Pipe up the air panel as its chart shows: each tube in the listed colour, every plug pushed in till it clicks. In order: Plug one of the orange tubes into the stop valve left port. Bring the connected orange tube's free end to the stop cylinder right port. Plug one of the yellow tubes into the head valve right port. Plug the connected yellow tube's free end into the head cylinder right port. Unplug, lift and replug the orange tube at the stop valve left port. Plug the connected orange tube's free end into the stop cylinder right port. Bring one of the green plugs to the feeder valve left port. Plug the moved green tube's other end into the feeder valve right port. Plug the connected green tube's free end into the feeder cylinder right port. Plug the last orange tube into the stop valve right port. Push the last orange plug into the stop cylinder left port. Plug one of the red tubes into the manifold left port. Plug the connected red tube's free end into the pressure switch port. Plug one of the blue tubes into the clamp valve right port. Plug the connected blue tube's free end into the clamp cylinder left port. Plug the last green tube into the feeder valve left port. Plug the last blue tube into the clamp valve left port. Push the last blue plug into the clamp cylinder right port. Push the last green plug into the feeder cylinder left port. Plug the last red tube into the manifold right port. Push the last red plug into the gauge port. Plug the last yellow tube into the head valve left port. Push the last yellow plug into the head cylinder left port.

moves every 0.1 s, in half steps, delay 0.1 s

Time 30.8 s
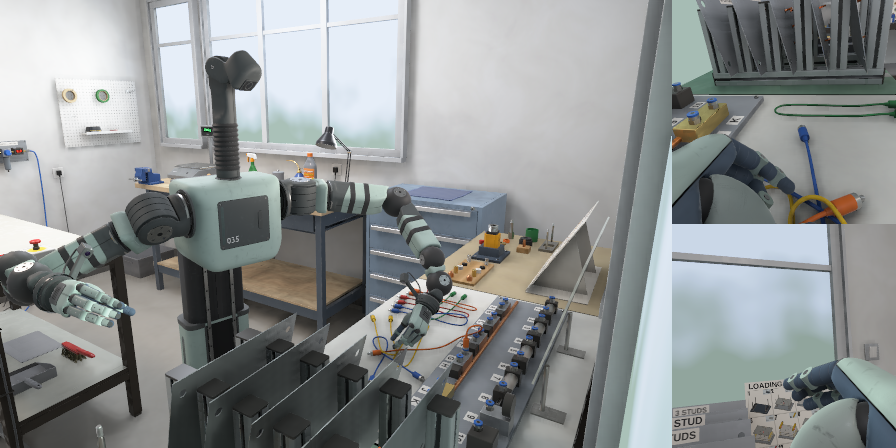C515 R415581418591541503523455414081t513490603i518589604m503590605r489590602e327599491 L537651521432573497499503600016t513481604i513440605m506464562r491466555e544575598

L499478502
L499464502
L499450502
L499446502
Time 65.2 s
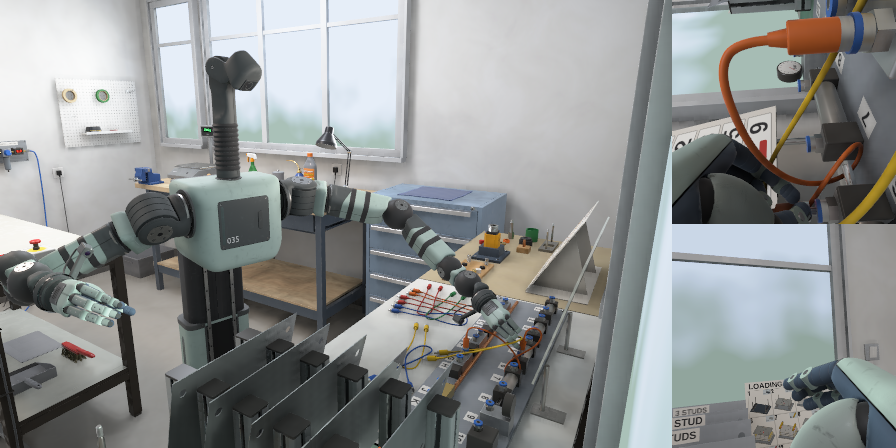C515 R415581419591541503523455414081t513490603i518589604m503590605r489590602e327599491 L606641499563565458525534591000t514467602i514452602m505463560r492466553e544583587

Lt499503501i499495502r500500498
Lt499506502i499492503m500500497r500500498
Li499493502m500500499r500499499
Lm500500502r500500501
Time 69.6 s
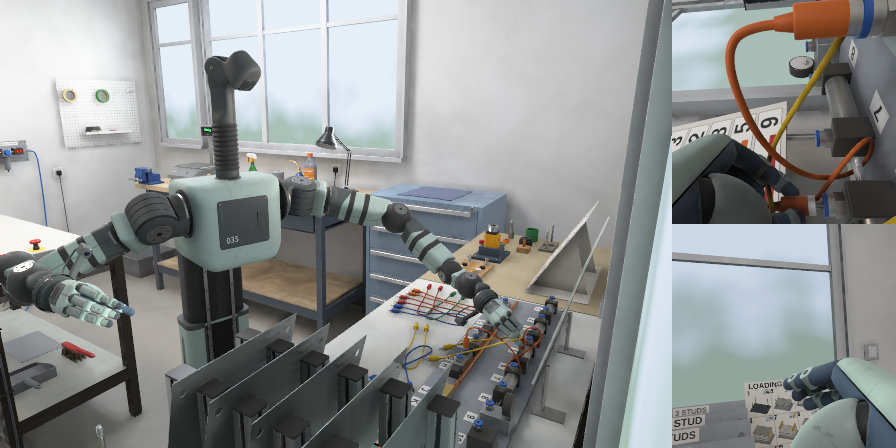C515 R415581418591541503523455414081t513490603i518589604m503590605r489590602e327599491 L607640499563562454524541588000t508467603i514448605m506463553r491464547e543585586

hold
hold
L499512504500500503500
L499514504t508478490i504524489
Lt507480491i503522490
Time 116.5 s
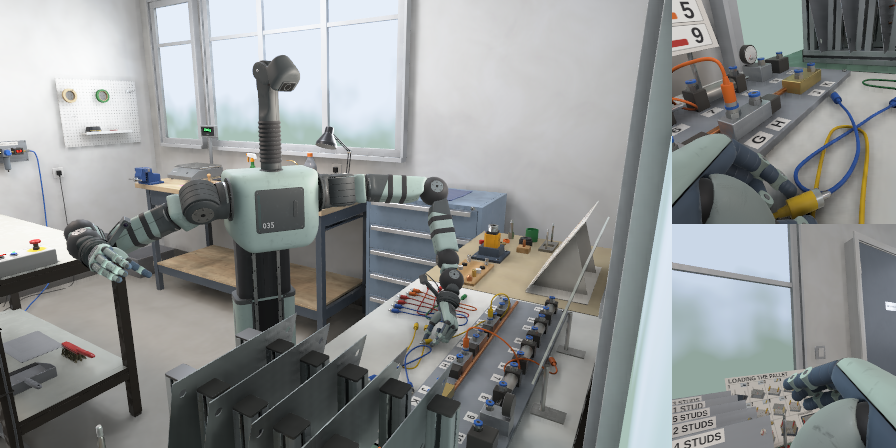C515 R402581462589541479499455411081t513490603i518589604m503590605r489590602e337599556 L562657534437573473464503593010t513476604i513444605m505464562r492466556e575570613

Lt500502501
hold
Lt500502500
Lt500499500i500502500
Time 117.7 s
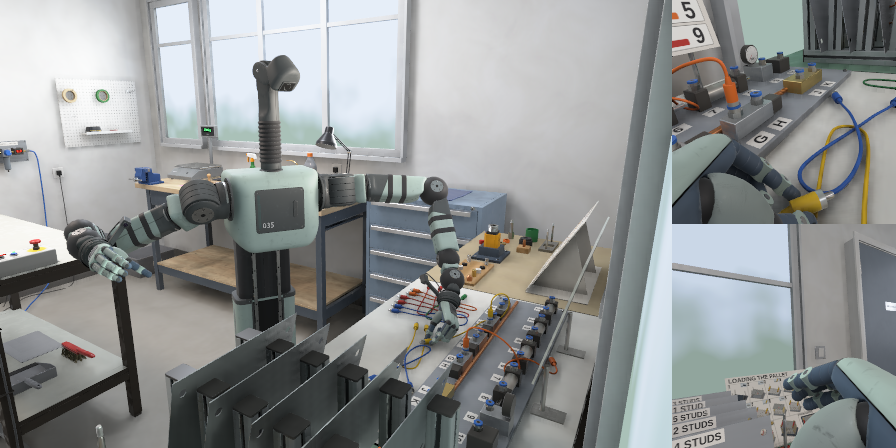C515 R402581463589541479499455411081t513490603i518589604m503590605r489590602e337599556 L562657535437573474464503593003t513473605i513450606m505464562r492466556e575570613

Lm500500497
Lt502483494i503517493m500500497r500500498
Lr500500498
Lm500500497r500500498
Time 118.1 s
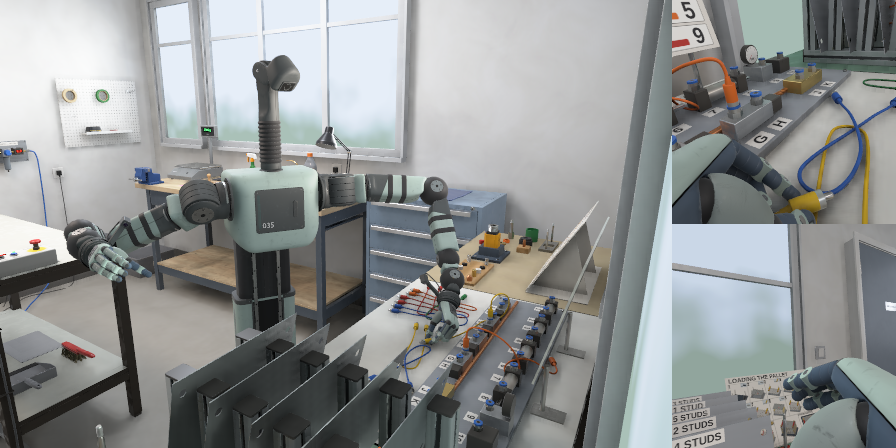C515 R402581463589541479499455411081t513490603i518589604m503590605r489590602e337599556 L562657535437573473464503593002t513471604i513451605m506463558r492466552e575570613

hold
Lm500500497r500500498
hold
L499488502
L500472503m500499498r500499498
L503448502500500493500
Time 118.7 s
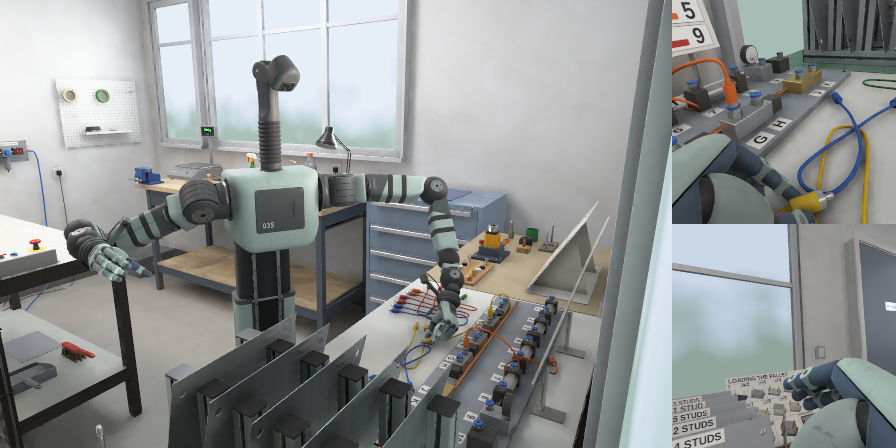C515 R402581463589541479499455411081t513490603i518589604m503590605r489590602e337599556 L562656535437573473464503593002t513472604i513451605m506463554r492466549e575570614

L502428501501498486500e487488573
L499414502500498480500e479516597
L495406504501500473500r500499499e472544592
L495404504501500468500e472550569
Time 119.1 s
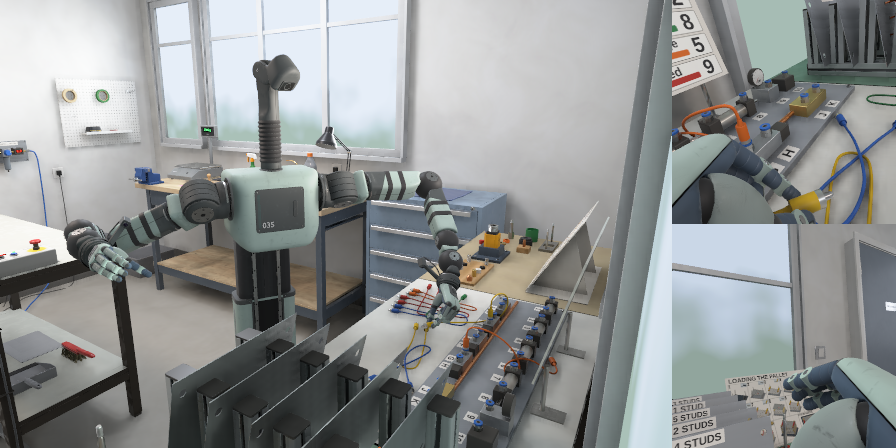C515 R402581463589541479499455411081t513490603i518589604m503590605r489590602e337598556 L563642534444578472463507593002t513472604i513451605m506462553r492465548e572569630

L499404504500500467500
L511406506501500468500
L524418511503500470500
L539430515503500470500
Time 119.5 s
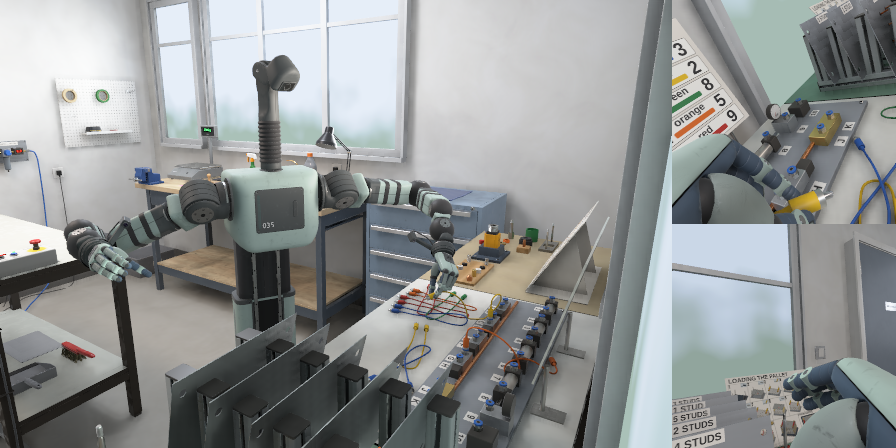C515 R402581463589541479499455411081t513490603i518589604m503590605r489590602e337598556 L563622535464589472466515593002t513472604i513451605m506462553r492464547e568577640

L555444520505498471500
L571456522506498469500
L583470526507498468500
L592480528508498466500
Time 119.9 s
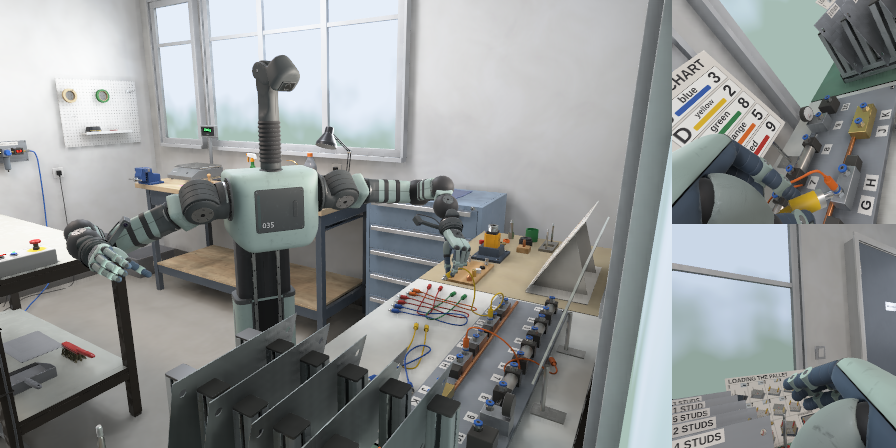C515 R402581463589541479499455411081t513490603i518589604m503590605r489590602e337598556 L576609539486596474469520593002t513472604i513451605m506462553r492464547e568576640

L595490527507498465500
L595496527510498464500
L595498530512498464500
L595498530514498465500
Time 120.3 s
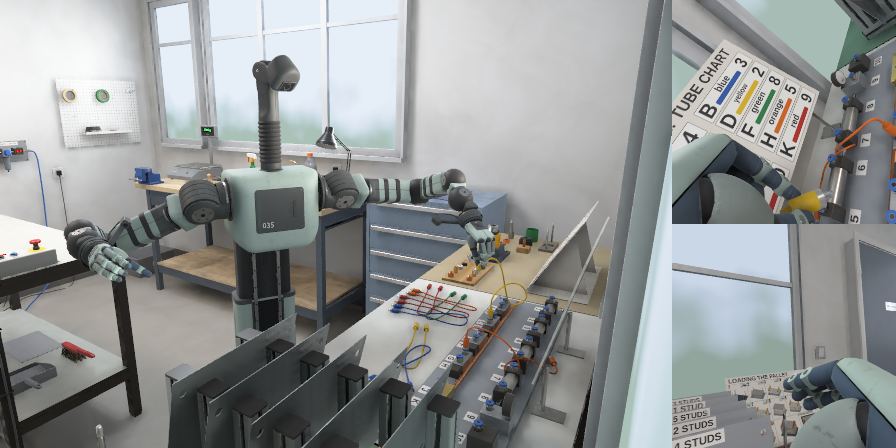C515 R402581463589541479499455411081t513490603i518589604m503590605r489590602e337598556 L597607545511597480473522594002t513472604i513451605m506462553r492464547e568575640

L597500528514496468500
L595500527515496467500
L595500527515496467500
L595502527515496467500
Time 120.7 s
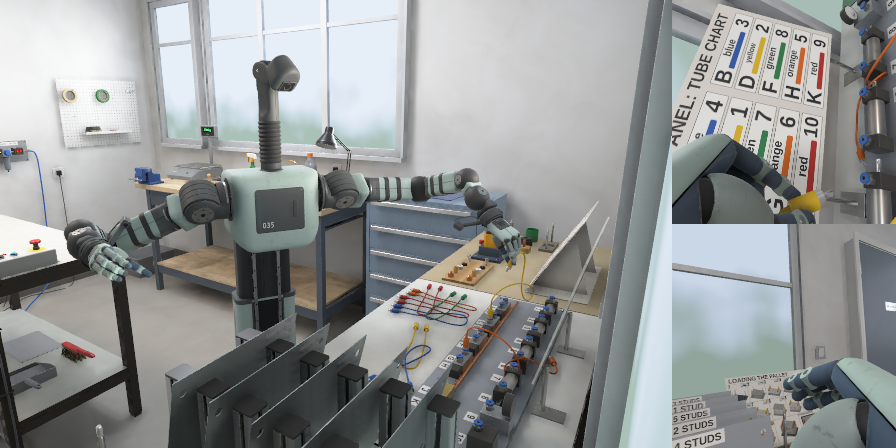C515 R402581463589541479499455411081t513490603i518589604m503590605r489590602e337598556 L620607551536593491476518595002t513472604i513451605m506462553r492464547e569573638

L595508527519496469500
L587518524519496472500
L573534520519496475500
L549552515518496476500
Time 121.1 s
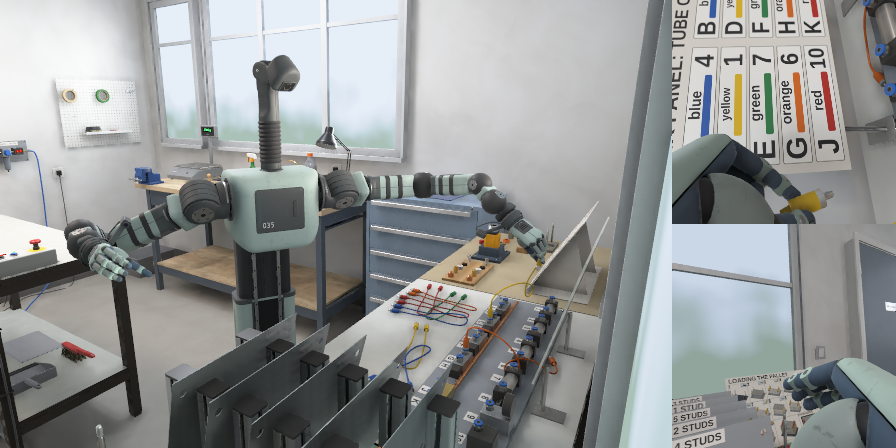C515 R402581463589541479499455411081t513490603i518589604m503590605r489590602e337598556 L641609557556583504477510597002t513472604i513451605m506462553r492464547e571569634

L522570507517494478500
L503580502515496481500
L496576499510498487500
L496564502504498491500
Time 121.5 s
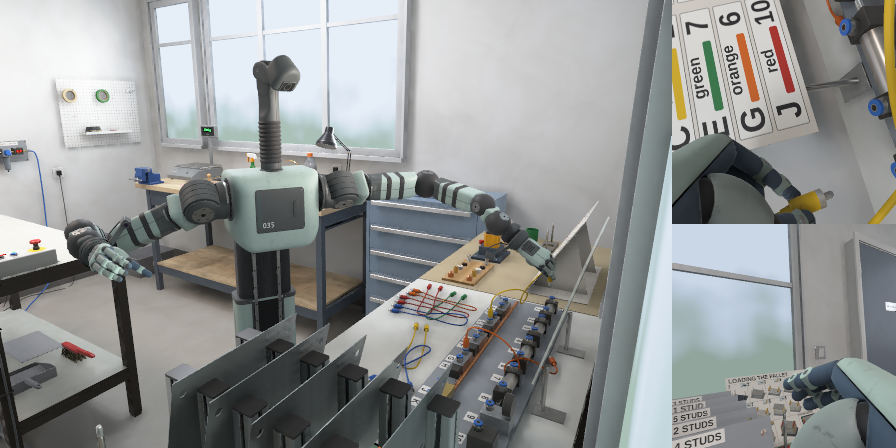C515 R402581463589541479499455411081t513490603i518589604m503590605r489590602e337599556 L649623559568571517475501597002t513471604i513451605m506462553r492464547e572567630

L496544502501500496500
L496524502
L499508502
L499500502
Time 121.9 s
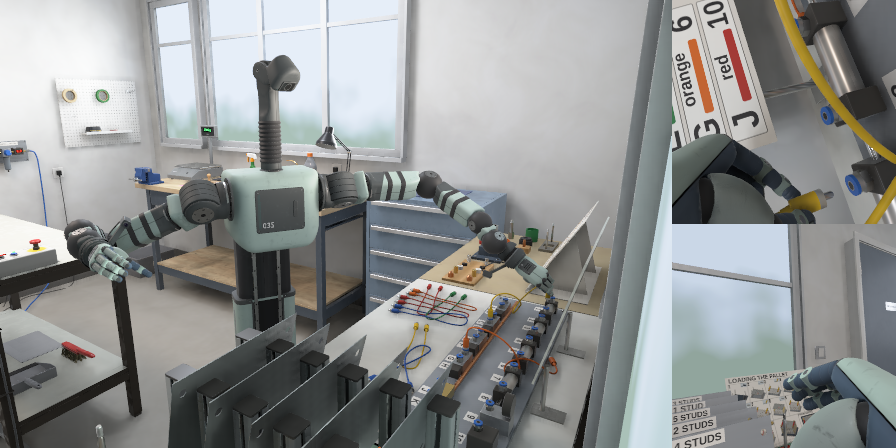C515 R402581463589541479499455411081t513490603i518589604m503590605r489590602e337599556 L649634559571568519474500597002t513471604i513451605m506462553r492464547e573567626

hold
hold
hold
L498504503497500500500
L498510503
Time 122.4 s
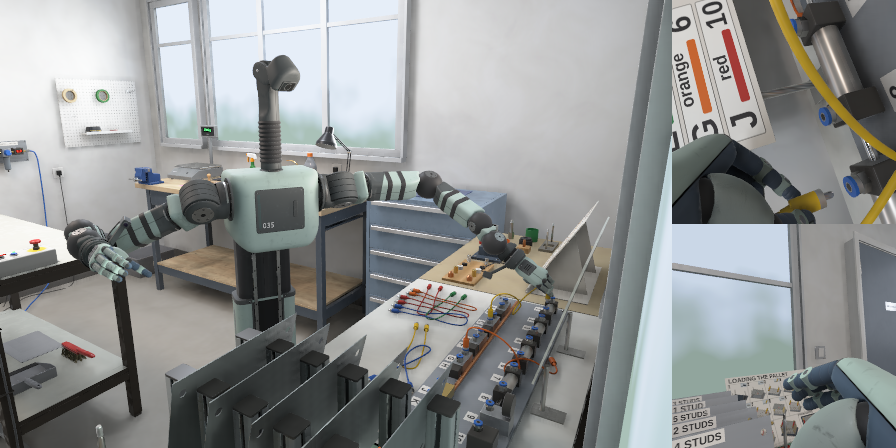C515 R402581463589541479499455411081t513490603i518589604m503590605r489590602e337599556 L649634559571568519474500597002t513471604i513451605m506462553r492464547e573567626

L496512505496500499500
L498512503496500499500
L498512503
L497508500497500500500
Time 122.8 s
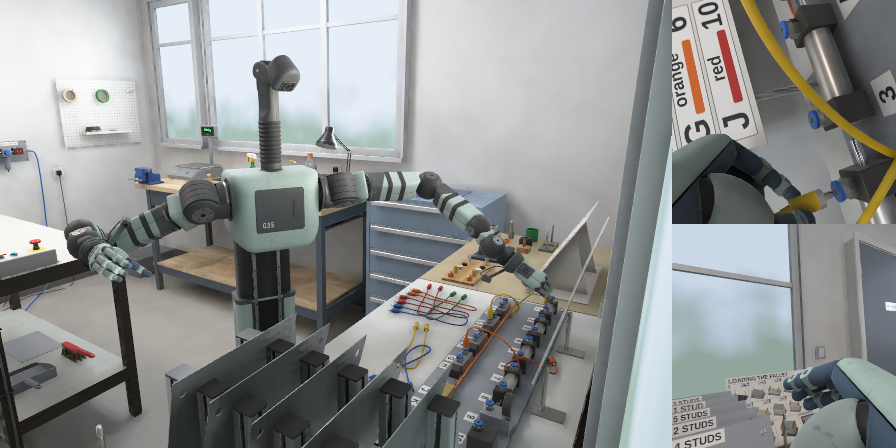C515 R402581463589541479499455411081t513490603i518589604m503590605r489590602e337599556 L648637560571569517474503597002t513471604i513451605m506462553r492464547e573568626

L497506500
L498508503496500499500
L499508504496500499500
L498510506496500499500
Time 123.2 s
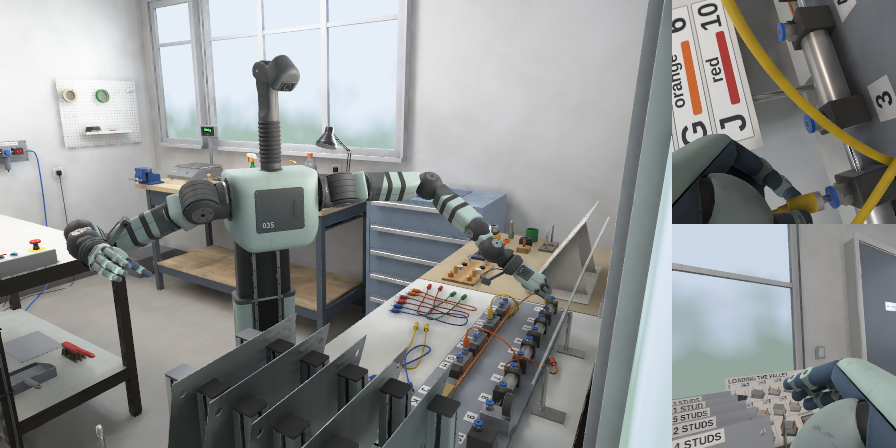C515 R402581463589541479499455411081t513490603i518589604m503590605r489590602e337598556 L648638559571569515474506596000t511470604i514452605m506462553r492464547e573568625

hold
Lt506484494r500499500
hold
hold
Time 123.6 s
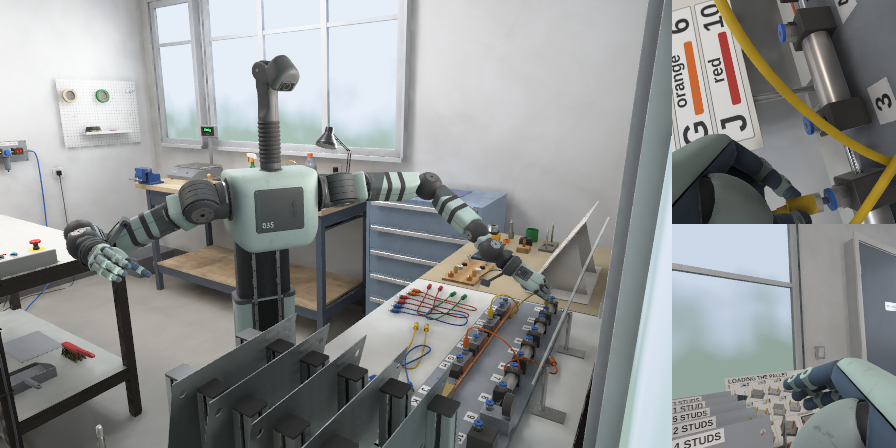C515 R402581463589541479499455411081t513490603i518589604m503590605r489590602e337598556 L648639559572568514474508596001t511470604i514452605m506462553r492464547e573568625

L500510507500500500500t507476490i504523489
L501512508497500500500t507472487i505526486
L503514510497500500500
L502516511t508472486i505527485
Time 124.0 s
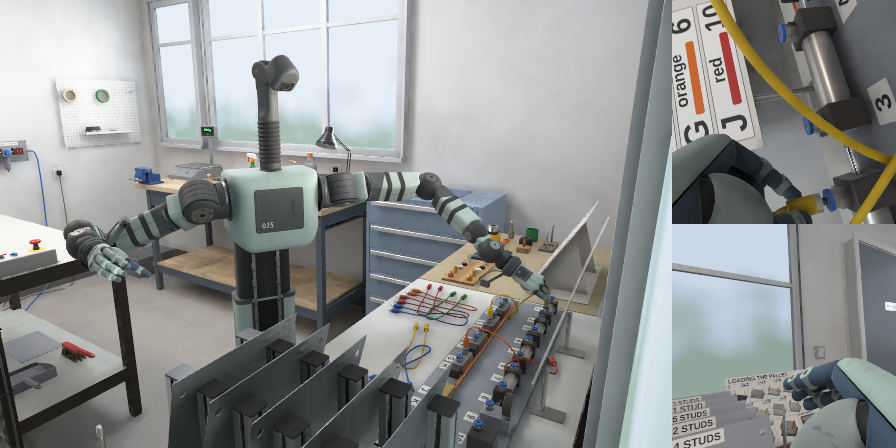C515 R402581463589541479499455411081t513490603i518589604m503590605r489590602e337598556 L648639559572568512474510596001t510470604i514451605m506462553r492463547e573569626

L502516511500500500500
hold
hold
hold
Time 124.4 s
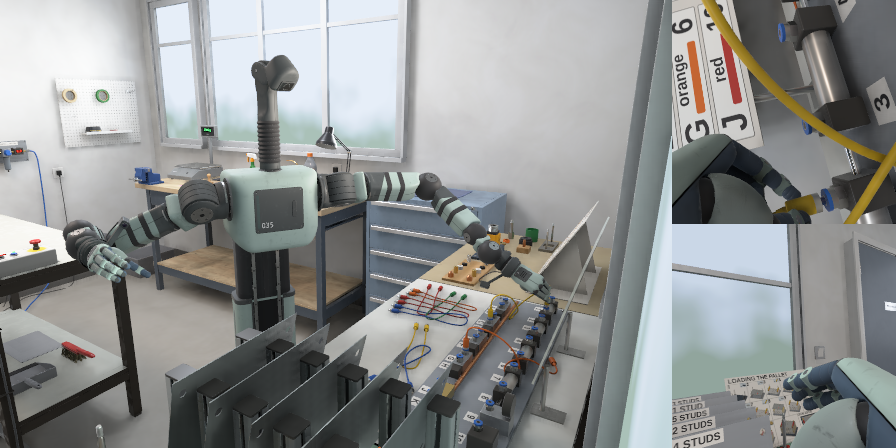C515 R402581463589541479499455411081t513490603i518589604m503590605r489590602e337598556 L648639559573568511475511596001t510470604i513451605m506462553r492463547e573569626

L503516510500500503500
L503520510499500502500
L502522511497500500500t510473487i506527486
L502524511
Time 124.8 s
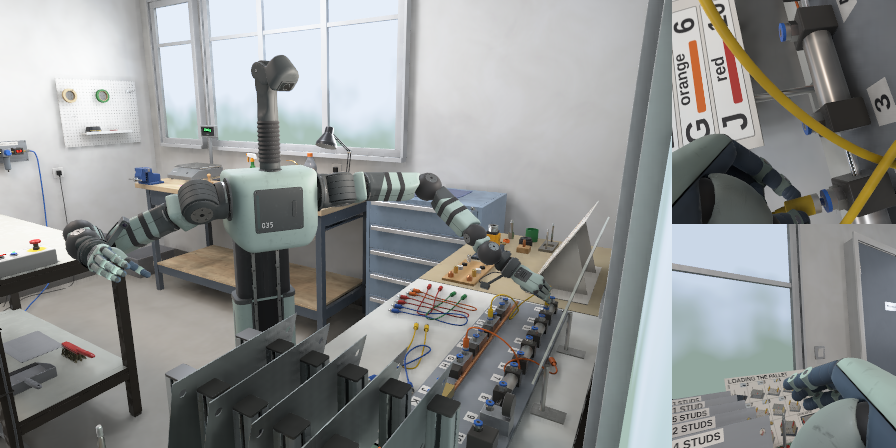C515 R402581463589541479499455411081t513490603i518589604m503590605r489590602e337598556 L648640559573568510475513596001t509470604i513451605m506462553r492463547e573569625

L502524511500498503500
hold
hold
L500506507t508479491i504521490
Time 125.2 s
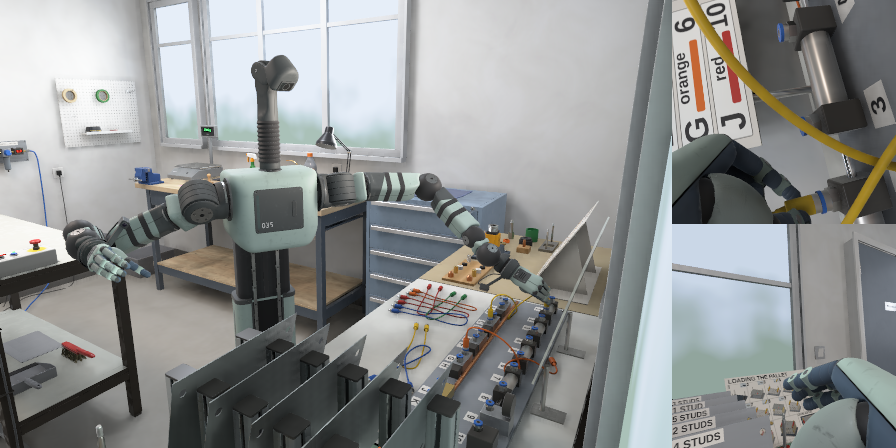C515 R402581463589541479499455411081t513490603i518589604m503590605r489590602e337598556 L648641560573568509474515595001t510470604i513450605m506462553r492463547e573569625

L498498503t503493498i501508498
L499498502t500501500i500500499
L496498502i500499500
L488490503t500500499
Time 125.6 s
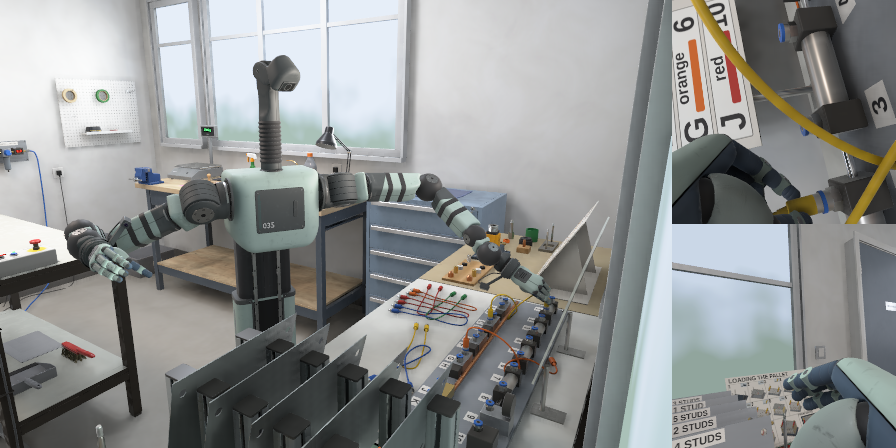C515 R402581463589541479499455411081t513490603i518589604m503590605r489590602e337599556 L648640560572568510474513596004t510472604i513449605m506462553r492463547e573569626

L480480500t500500499i500499500
L468464499t500503500i500498500
L460446497501502498500t500507501i499494500m500501502r500501502
L461426498501512498500t501509501i499493500m500500504r500502505
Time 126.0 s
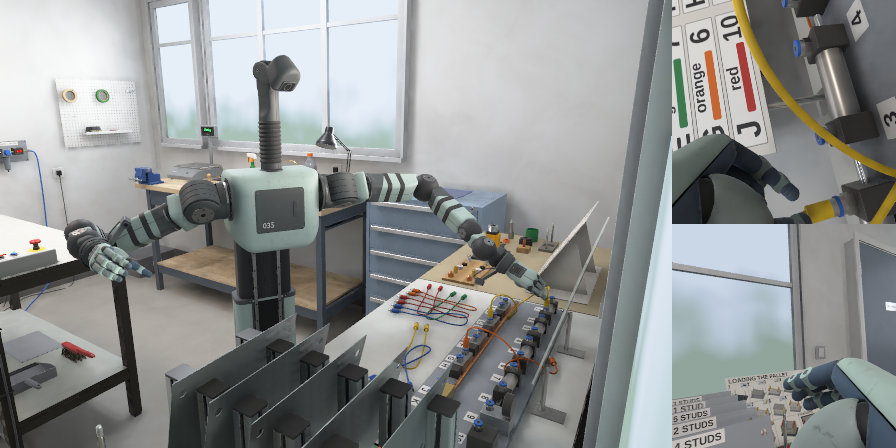C515 R402581463589541479499455411081t513490603i518589604m503590605r489590602e337599556 L643635559572568510474513596005t510473603i513447606m506462553r492464547e572571632

L467414497501522498500t502507501m500501507r500502506
L463426489504524498500i500497500r500501505
L454448475504524498500m499499503r500501504
L439472458503526500500t501501500m500500502
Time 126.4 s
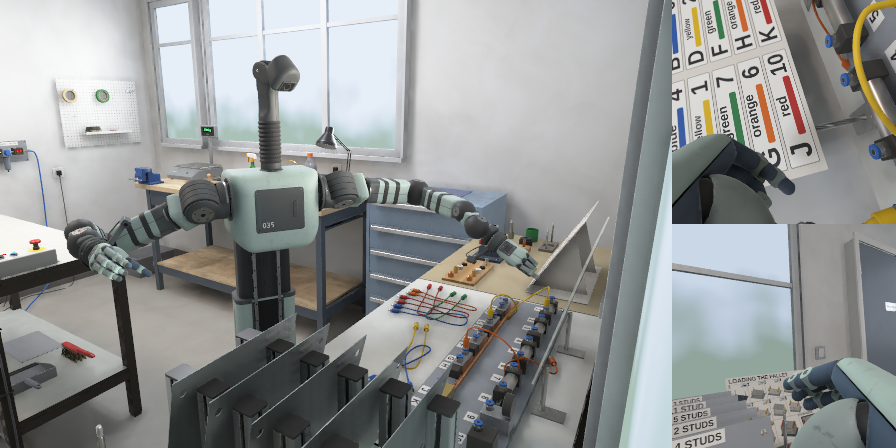C515 R402581463589541479499455411081t513490603i518589604m503590605r489590602e337598556 L634619556574567500489512599016t512480605i512440606m506464559r492466553e567577643

L424490447504530501500m500500502
L417500444506530499500m500501503
L414506442504530498500m500500502
L414510442503532500500
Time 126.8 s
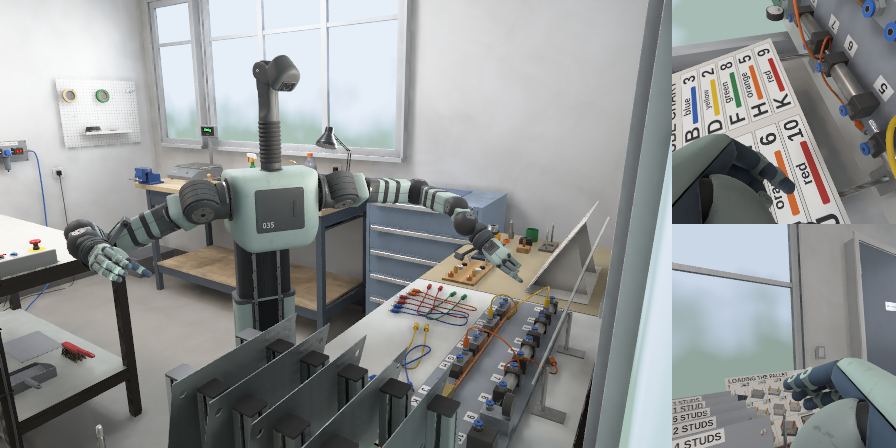C515 R402581463589541479499455411081t513490603i518589604m503590605r489590602e337598556 L618617544573567486511508599016t513481605i513440606m505464562r492466555e567576642

L414512442503532500500
L414510442503532500500
L414510442503532500500
L415510440503532500500
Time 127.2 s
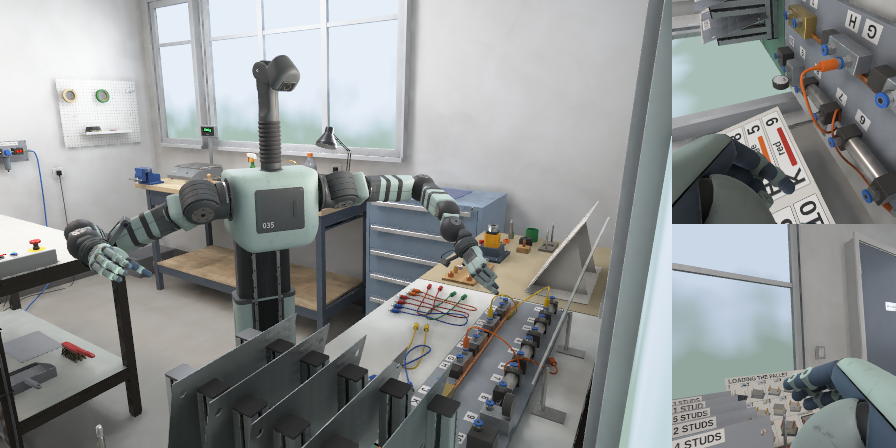C515 R402581463589541479499455411081t513490603i518589604m503590605r489590602e337598556 L599620530568567471534506594016t513481605i513440606m506463562r492466555e570572636

L417514441506532499500
L420522444506532499500
L423532449503530500500
L439548461502528501500
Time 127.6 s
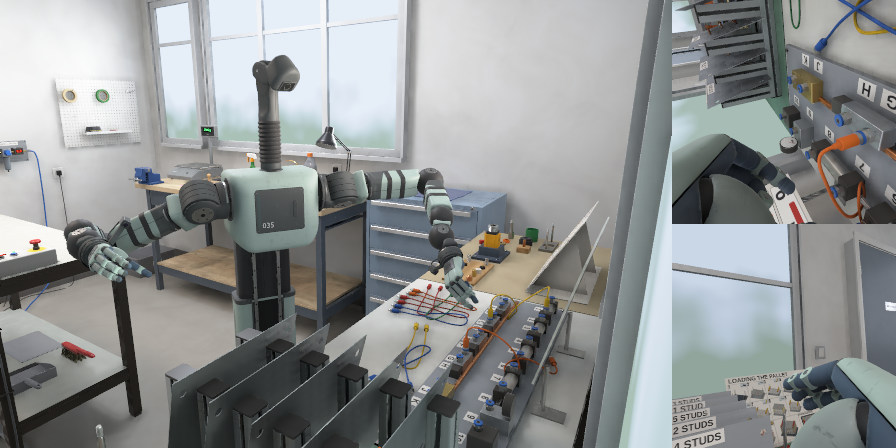C515 R402581463589541479499455411081t513490603i518589604m503590605r489590602e337598556 L581624517561568458556502583017t513481605i513440606m506463562r492466555e574565624

L458558473503524500500
L478556486501520498500
L492544497500516500500
L498526503
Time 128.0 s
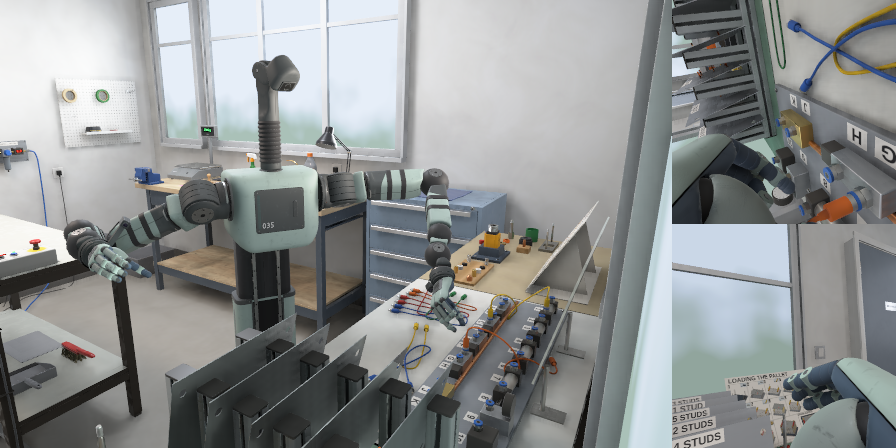C515 R402581462589541479499455411081t513490603i518589604m503590605r489590602e337599556 L573636511553568449569500572017t513481605i513440606m506463562r492466555e575563612

hold
hold
hold
L510508493501502498500
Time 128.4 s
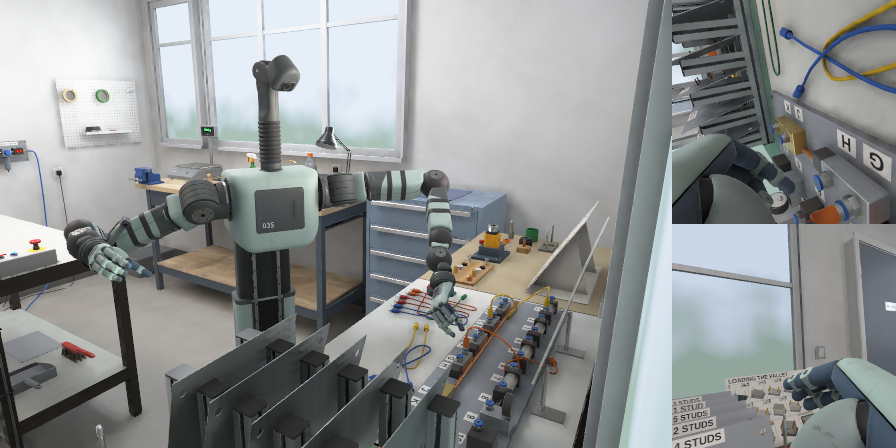C515 R402581463589541479499455411081t513490603i518589604m503590605r489590602e337599556 L573638511552568448570500571017t513481605i513440606m506463562r492466555e575564610

L519516485
L519518482
L517516485
L510508493501500498500
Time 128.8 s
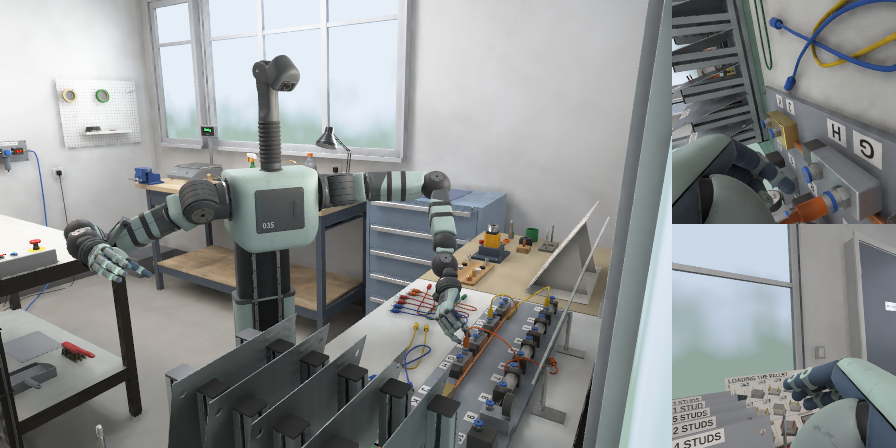C515 R402581462589541479499455411081t513490603i518589604m503590605r489590602e337599556 L576641508552568448571499570017t513481605i513440606m506463562r492466555e575565606

hold
L500498503500500500500
hold
L499500502
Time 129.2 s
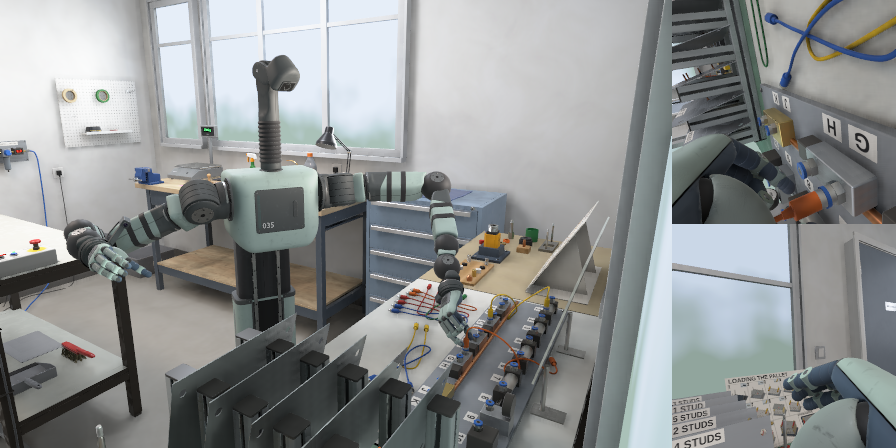C515 R402581463589541479499455411081t513490603i518589604m503590605r489590602e337599556 L577642507552568449571498570017t513481605i513440606m506463562r492466555e575565604

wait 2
Lt500498500i500503500
Lt501492498i501508498m500500499r500500499
Lt500498500i500503500m499500500r500500501
Li500499500
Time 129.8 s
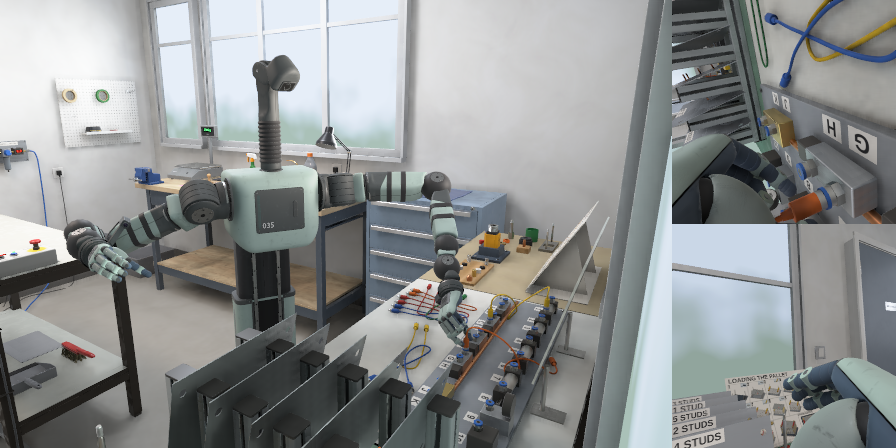C515 R402581463589541479499455411081t513490603i518589604m503590605r489590602e337599556 L577642507552568449571498570009t513476604i513445605m505463562r492466555e575565604

Lr500500501
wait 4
L500498503
L502498501
hold
